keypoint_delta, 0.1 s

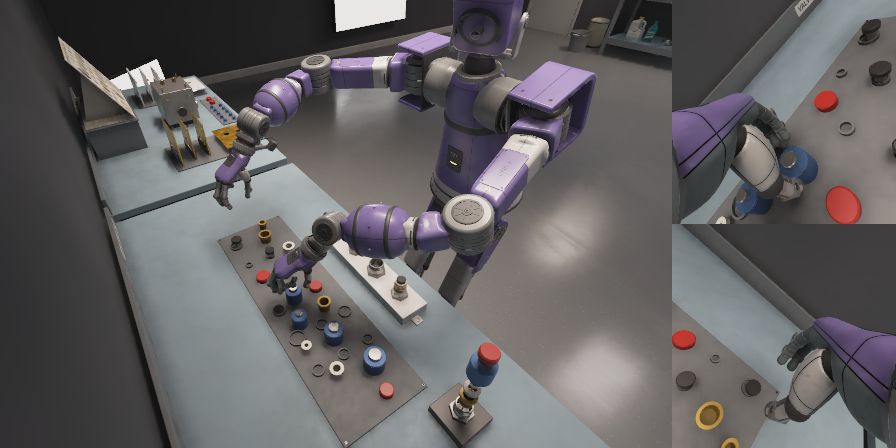R -296 628 851, 1 100 0, -73 1 -69, 50, tips 15 14 124, 24 80 126, 7 80 125, -10 40 66. L -124 733 613, 1 100 0, 99 -1 15, 52, tips 15 -14 124, 24 -80 126, 6 -80 125, -10 -40 66. Base. Camera 789, -1 65 76, 100 2 0

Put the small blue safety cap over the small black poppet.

R500499500496501497503501503t500500500i500500500m500500500r500500499 L499520500493500499508499501t500496500i500505500m500505500r500499500 B500500500
